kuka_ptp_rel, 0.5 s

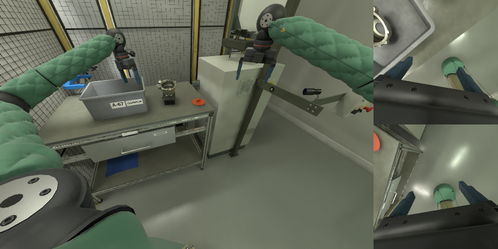R joints 94 21 -71 89 -87 111 -110, 794 31 339, 0 0 -100, 0 -100 0, 110. L joints 74 82 -56 99 98 -107 13, 653 657 269, 0 -14 -99, -8 -99 14, 110. Torso joints 679. Camera 140 44 548, 69 34 -64, 44 -90 0

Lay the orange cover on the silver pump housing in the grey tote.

R: PTP_REL {A1 -0.13, A2 0.03, A3 -0.07, A4 0.13, A5 -0.10, A6 -0.11, A7 0.05}
L: PTP_REL {A1 9.06, A2 -3.83, A3 -8.78, A4 -0.81, A5 -1.39, A6 -0.79, A7 1.04}
SET_torso({t1 2.3})
